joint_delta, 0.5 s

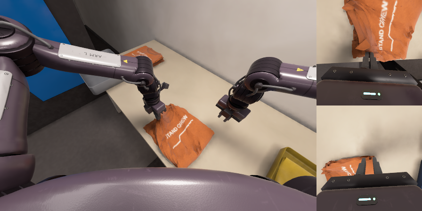R joints 127 66 -135 125 -76 -2 14, 391 -322 160, 9 -11 -99, -77 -64 0, 20. L joints 107 19 -117 104 -55 19 127, 407 -2 140, -12 -18 -98, -75 -63 20, 2. Torso joints 747. Base. Head 0 55. Camera 120 -5 649, 57 0 -82, 0 -100 0

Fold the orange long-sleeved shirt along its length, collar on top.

R500500500500500500500500 L512392516399441575500499 B500500500
